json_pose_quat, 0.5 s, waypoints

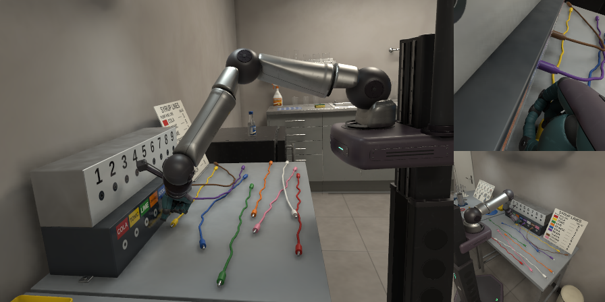R 656 53 21, 40 -5 -92, -12 -99 0, 0, tips 18 41 107, 20 50 108, 7 45 64, -10 43 56, -22 42 51. Base. Camera 397 965 416, 7 -97 -21, -100 -5 -7
{"arm": {"position": [0.656, 0.053, 0.021], "rotation": [0.012, 0.977, -0.061, 0.205], "gripper": 0.000, "thumb": [0.018, 0.041, 0.107], "index": [0.020, 0.050, 0.108], "middle": [0.007, 0.045, 0.064], "ring": [-0.010, 0.043, 0.056], "little": [-0.022, 0.042, 0.051]}, "base": [0.000, 0.000, 0.000]}

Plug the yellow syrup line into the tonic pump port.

{"arm": {"position": [0.658, 0.052, 0.012], "rotation": [0.012, 0.976, -0.061, 0.207], "thumb": [0.020, 0.057, 0.097], "index": [0.023, 0.037, 0.098], "middle": [0.007, 0.044, 0.063], "ring": [-0.010, 0.043, 0.057]}}
